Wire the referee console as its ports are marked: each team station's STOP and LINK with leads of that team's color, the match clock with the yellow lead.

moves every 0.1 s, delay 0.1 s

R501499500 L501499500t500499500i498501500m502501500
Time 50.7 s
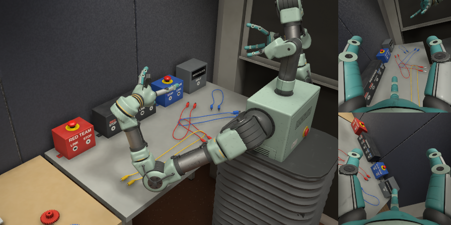C531 R596651659401507510507463593142t500418647i571541647m429541647e624591623 L491663571548507588586475455142t500582647i571459647m429459647e491721504

Lt500498500i495503501m505503501
Lt500479506i481511506m519511506
Lt500479506i481511505m519511505
R502499499 Lt500481505i481511504m519511504
Lt500490501i481511502m519511502
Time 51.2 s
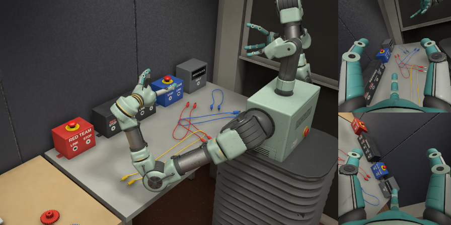C531 R596651659401507510506463593142t500418647i571541647m429541647e624591623 L491663571548507588586475455110t500563652i554469651m446469651e491721504

L502498499t500493500i482510500m519511500
Lt500494499i486508499m519511499
Lt500493499i490506498m519511497
Lt500491498i493504498m518511496
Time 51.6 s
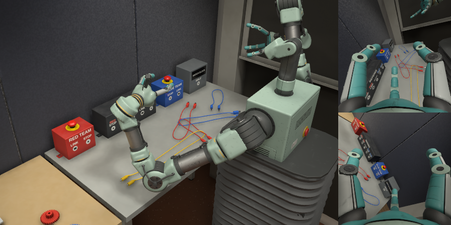C531 R596651659401507510506463593142t500418647i571541647m429541647e624591623 L491663571548507588586475455072t500553652i535480652m468481652e491721504

Lt500489497i494504497m518510494
Lt500489496i494503497m517510493
Lt500490496i495503497m517510492
Lm516509490
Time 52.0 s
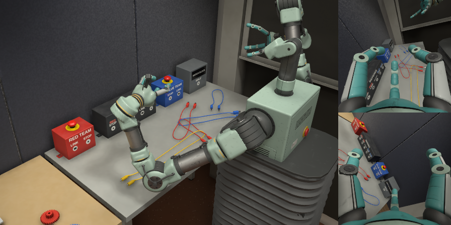C531 R596651659401507510506463593142t500418647i571541647m429541647e624591623 L491663571548507588586475455040t500540648i527484648m489494645e491721504

Lm515509489
Lm514508488
Lm513508487
Lm512507486
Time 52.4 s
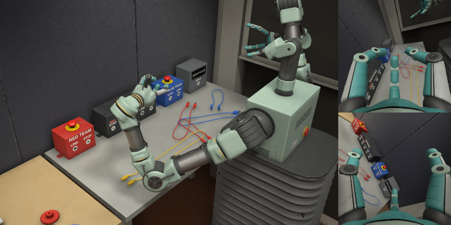C531 R596651659401507510506463593142t500418647i571541647m429541647e624591623 L491663571548507588586475455033t500536647i525485647m507504632e491721504

L502498500m509505488
Lm506503490
Lm503502491
L502498500m502501492
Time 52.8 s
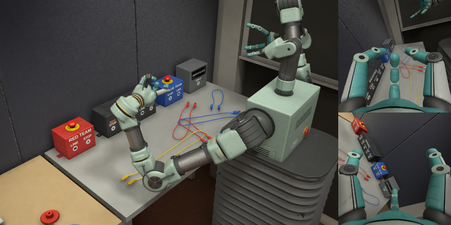C531 R596651659401507510506463593142t500418647i571541647m429541647e624591623 L491663571548507588586475455041t500536647i525485647m517510618e490721504

Lm501501493
Lt500496497m501500493
Lm501500493
R501500500 L502499499t500496497m500500493
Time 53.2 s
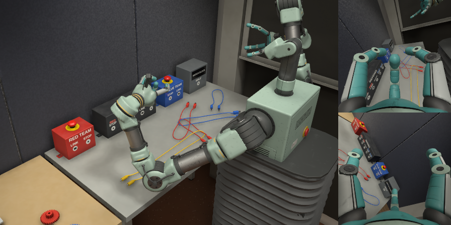C531 R596651659401507510506463593142t500418647i571541647m429541647e624591623 L491663571548507588586475455040t500534645i525485647m519511609e490721504

R501504500e497506502 L502504499t500496497m500500493e500505500
R501510500e497512502 L502510499m499500493e500511500
R501515500e498517501 L501515500t500496497m499500493e500516501
R501514500e498517500 L501513500m499499494e499515501
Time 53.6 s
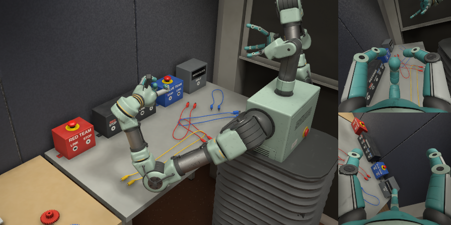C531 R596652659401507510506463593142t500418647i571541647m429541647e624594623 L491665571548507588586475455037t500529642i525485647m519511600e491724504

Re498511500
R502503499
hold
hold
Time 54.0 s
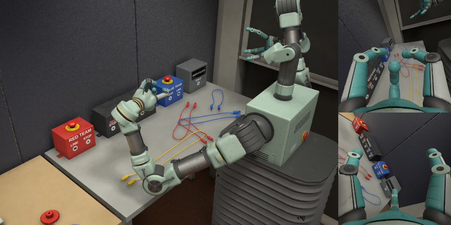C531 R596655659401507510506463593142t500418647i571541647m429541647e624596623 L491667571548507588586475455035t500527640i525485647m518510595e490726504

hold
hold
R501499500
B501508495
B504522488
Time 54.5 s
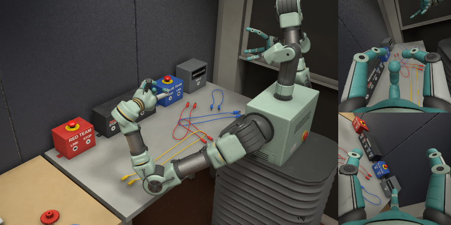C531 R596656659401507510507463593142t500418647i571541647m429541647e624596622 L491667571548507588586475455035t500527640i525485647m518510595e490726504

B506534481
B507535480
B505526485
hold
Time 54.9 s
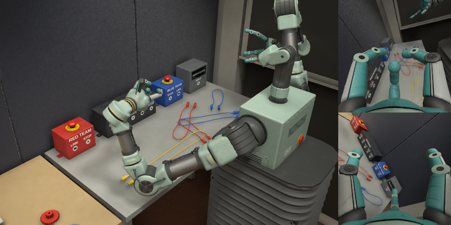C531 R590655651401508515511463592142t500418647i571541647m429541647e617596613 L482668568552506585584475451035t500527640i525485647m518510595e478726502

hold
hold
hold
hold
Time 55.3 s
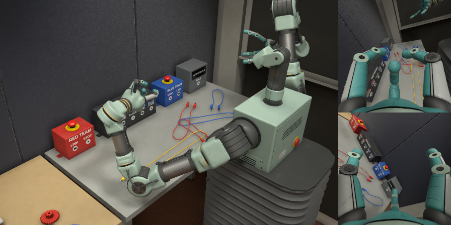C531 R593656653401507515512464592142t500418647i571541647m429541647e618596614 L484667570552507585583476451035t500527640i525485647m518510595e478726503

hold
hold
hold
hold
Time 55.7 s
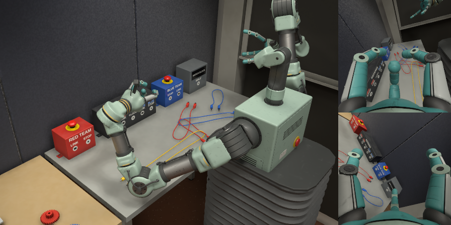C531 R590655651401507515511463592142t500418647i571541647m429541647e617596613 L481668569552507585583475451035t500527640i525485647m518510595e477726502

hold
hold
hold
hold
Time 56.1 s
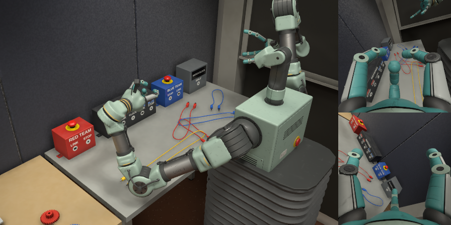C531 R591656651401507515512463592142t500418647i571541647m429541647e618596613 L482667569552507585583475451035t500527640i525485647m518510595e478726502

hold
hold
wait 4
L502499503
L503499507499500498500
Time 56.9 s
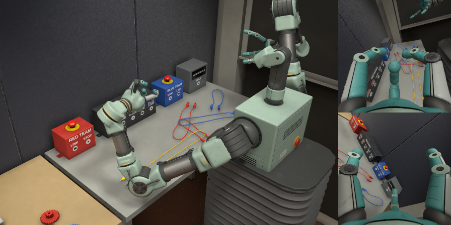C531 R591655651401507515512463592142t500418647i571541647m429541647e618596613 L482668569552507585583475451035t500527640i525485647m518510595e478726502

L504499514498501497500
L505499520496501496500
L507500526495502495500e498495514
L509500533494502494500e498494517
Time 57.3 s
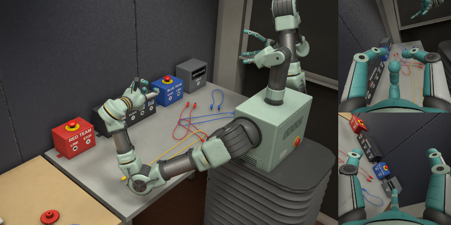C531 R591655651401507515512463592142t500418647i571541647m429541647e618596613 L483668574554508584582470451035t500527640i525485647m518510595e477725506

L512501539493502493500e498493520
L515502545491502492500e498492524
L518503551490502491500e498490528
L522504556488502491500e498488530
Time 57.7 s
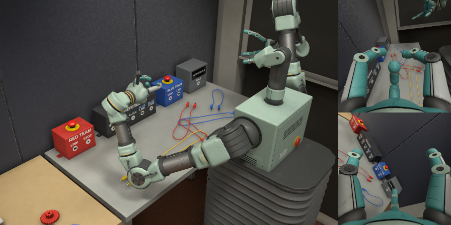C531 R591656651401507515512463592142t500418647i571541647m429541647e618596613 L487669587556510582578460452035t500527640i525485647m518510595e477723512

L527505560487502491500e499486534
L532507563486502491500e500484537
L537510566485502492500e502483539
L542512568484501493500e503481540
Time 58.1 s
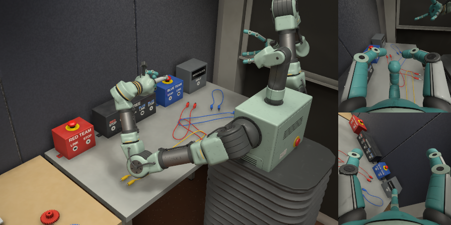C531 R591656651401507515512463592142t500418647i571541647m429541647e618596613 L495671606560516578572446456035t500527640i525485647m518510595e476718523

L546515569483500495500e504478541
L551519568482499496500e505476542
L555523567481498497500e507475542
L557527565481497499500e508471542
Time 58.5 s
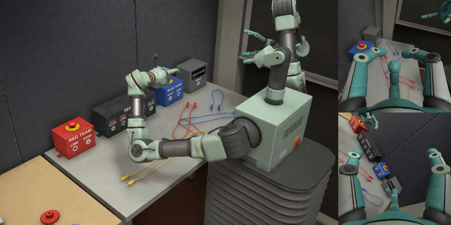C531 R591656651401507515512463592142t500418647i571541647m429541647e618596613 L509677627561528574569435468035t500527640i525485647m518510595e478711536

L558531562481496501500e510470541
L558536558482495503500e512468541
L556540553483494505500e514467540
L553544548484493507500e516468538
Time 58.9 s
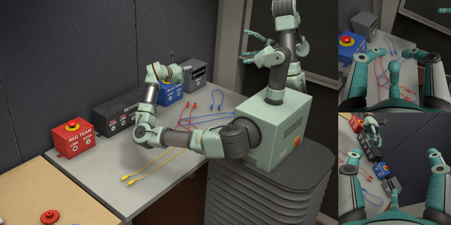C531 R591656652401507515512463592142t500418647i571541647m429541647e618596613 L527688646558543569570431484035t500527640i525485647m518510595e481702548

L549547543485492508500e517466536
L543549538487492510500e518465534
L536550533489491511500e519465532
L528551529490491513500e520466529
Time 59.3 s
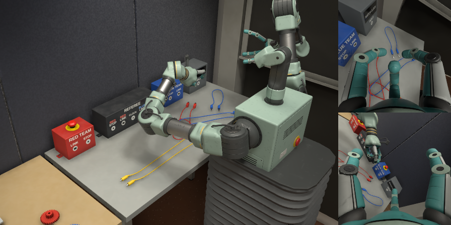C531 R592656652401507515512463592142t500418647i571541647m429541647e618596613 L541703659548558566577437500035t500527640i525485647m518510595e486691559

L520550525492490513500e522467529
L512548521493490514500e521468526
L504545518495491515500e522469523
L497541516497491515500e522470521
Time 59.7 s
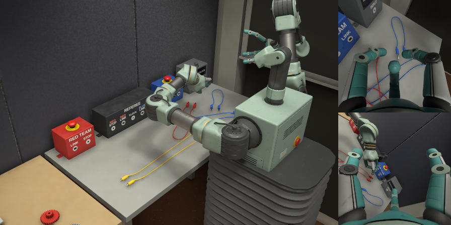C531 R592656652401507515512463592142t500418647i571541647m429541647e618596613 L545719667532569565585449513035t500527640i525485647m518510595e492681567

L490537514498492515500e522471519
L485532512499493515500e522471517
L481527510500493514500e520475514
L478522508501494513500e519475512
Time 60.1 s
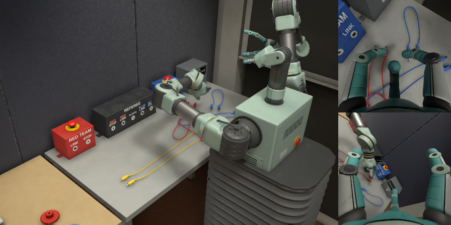C531 R592656652401507515512463592142t500418647i571541647m429541647e618596613 L541731672516574565590463521035t500527640i525485647m518510595e499672572

L477517507501494512500e519479512
L476513506501495512500e517481509
L476509505501496511500e515485508
L478506504502497510500e514486507
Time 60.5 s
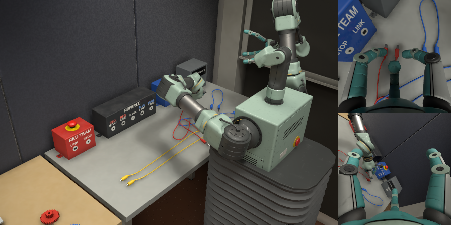C531 R592656652401507515512463592142t500418647i571541647m429541647e618596613 L534736674503575566593474525035t500527640i525485647m518510595e504666575

L480504503502497508500e512487505
L482502502502498507500e511489505
L486501501501498505500e509492504
L489499500501499504500
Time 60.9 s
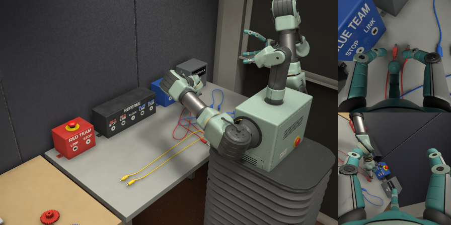C531 R592656652401507515512463592142t500418647i571541647m429541647e618596613 L528737675495573568594481527035t500527640i525485647m518510595e507662577

hold
L497498499
hold
hold
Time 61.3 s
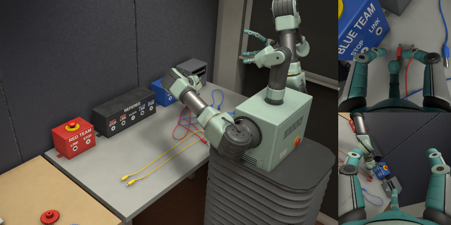C531 R591656652401507515512463592142t500418647i571541647m429541647e618596613 L526737676494573568594482528035t500527640i525485647m518510595e508661577

L500499498
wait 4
L499499497
hold
hold
hold
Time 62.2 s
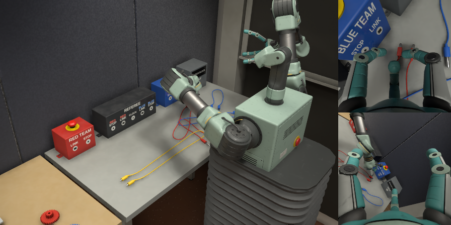C531 R591656652401507515512463592142t500418647i571541647m429541647e618596613 L525737675494573568594483528035t500527640i525485647m518510595e507661576

hold
L500498498
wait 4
L502505500e500511503
L504513503500499501500e500521504
L506522506
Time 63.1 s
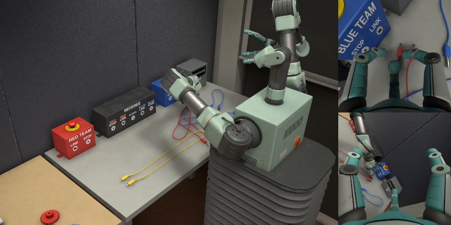C531 R592656652401507515512463592142t500418647i571541647m429541647e618596613 L526739676493573568594483528035t500527640i525485647m518510595e507663577

L507527508
L506525508501499500500
L504521506e505527507
L503515504e502524504
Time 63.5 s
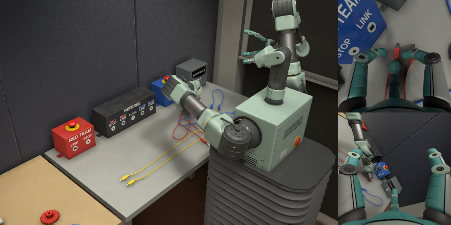C531 R592656652401507515512463592142t500418647i571541647m429541647e618596613 L527747679492573568594483529035t500527640i525485647m518510595e509671580

L502511502e501521503
Le499515500
Lt500499499
Lt500500498
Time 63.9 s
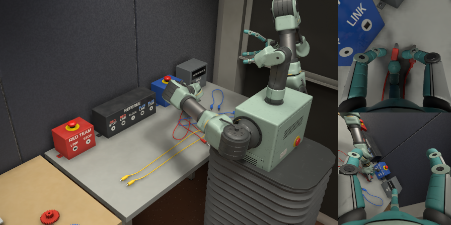C531 R591655651401507515512463592142t500418647i571541647m429541647e618596613 L528749680492572569594483529034t500526639i525485647m518510595e508676580

Lt500503498
Lt500505498
L501500498t500505498
Lt500502498
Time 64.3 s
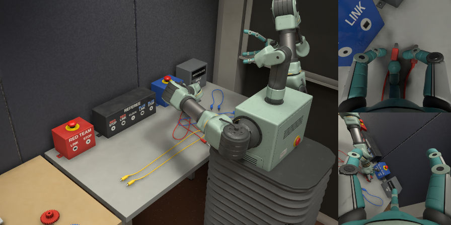C531 R591656652401507515512463592142t500418647i571541647m429541647e618596613 L528750680492573568594483529037t500529636i525485647m518510595e508677580

Lt500496497
Lt500493498
Lt500496502
Lt500499504
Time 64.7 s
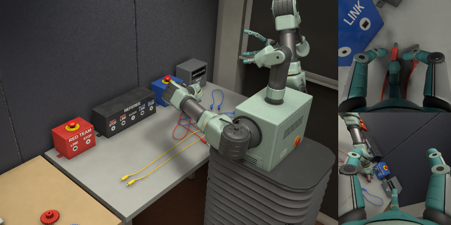C531 R592656652401507515512463592142t500418647i571541647m429541647e618596613 L528750680492573568594483529033t500524634i525485647m518510595e509677580

Lt500501504
Lt500486501i492505501
Lt500485501i487507497
Lt500487500i487508496
Lt500495501i486508494
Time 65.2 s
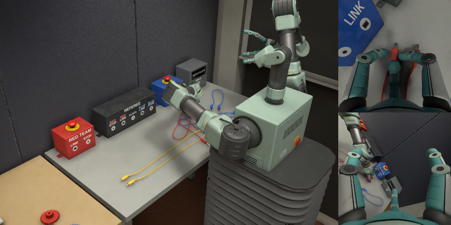C531 R592656652401507515512463592142t500418647i571541647m429541647e618596613 L528750680492573568594483529019t500513638i517490646m518510595e509676580

Lt500496500i487508495
Lt500493496i487509494
Lt500490494
hold
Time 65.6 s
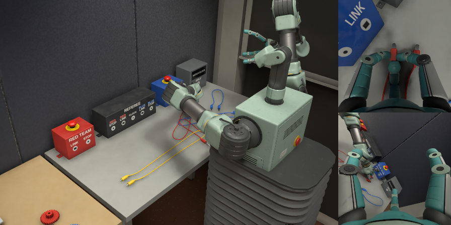C531 R592656652401507515512463592142t500418647i571541647m429541647e618596613 L528749680492572568594483529016t500512640i513490646m518510595e509676580

Lt500490494
hold
hold
L500493498
L499486498
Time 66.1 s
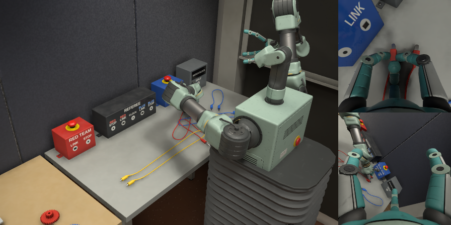C531 R592656652401507515512463592142t500418647i571541647m429541647e618596613 L528749680492573568594483529016t500511639i512489646m518510595e509676580

L496473495501499498500
L491461490502498496500
L483451481504495490500
L474446472506492484500
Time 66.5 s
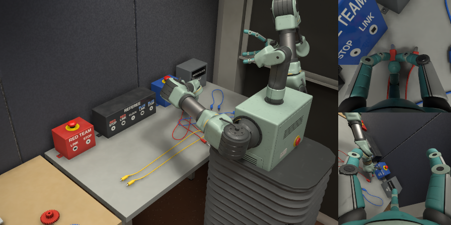C531 R592656652401507515512463592142t500418647i571541647m429541647e618596613 L526740678493572569593479530016t500510639i511488646m518510595e505670576

L468443466507490479500
L464442462508489476500e448483445
L462444459509489475500e450487441
L460449457509488474500
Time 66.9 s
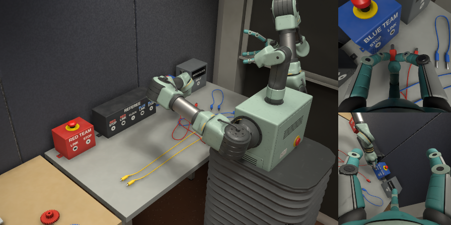C531 R591656652401507515512463592142t500418647i571541647m429541647e618596613 L516723668501567575582456538016t500510639i511488646m518510595e489664561

L457461453510487472500
L454473450511486469500
L451487447512485467500
L448493445513484466500e463545419
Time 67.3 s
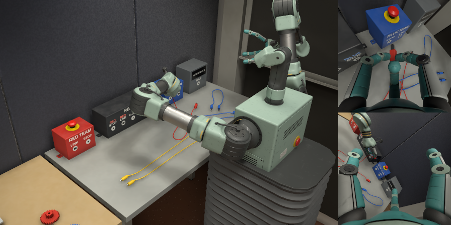C531 R592656652401507515512463592142t500418647i571541647m429541647e618596613 L503713654509556582558430542016t500510639i511487646m518510595e474669539

L447498444513484466500
L448500443513483466500
L449504444512484466500
L450509444512484466500
